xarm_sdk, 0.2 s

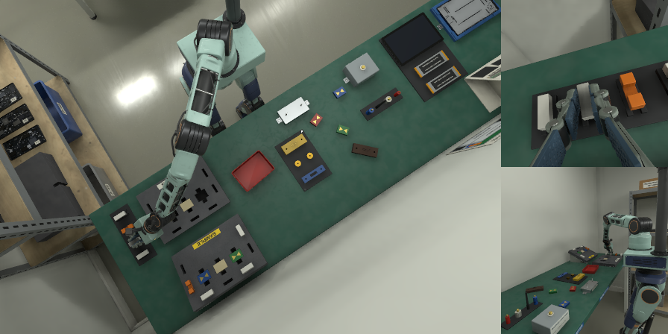R 420 -691 866, 1 -73 -68, -100 0 -1, 17. Base. Camera 544 -196 2123, -10 6 -99, 54 84 0
arm.set_servo_cartesian([419.8, -691.2, 865.9, -179.3, -46.9, -90.3])
arm.set_gripper_position(104)
base.move(0.0, 0.0, 0.0)

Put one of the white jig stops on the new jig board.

arm.set_servo_cartesian([422.8, -684.7, 893.9, -179.3, -46.8, -90.2])
arm.set_gripper_position(49)
base.move(0.0, 0.1, 0.0)
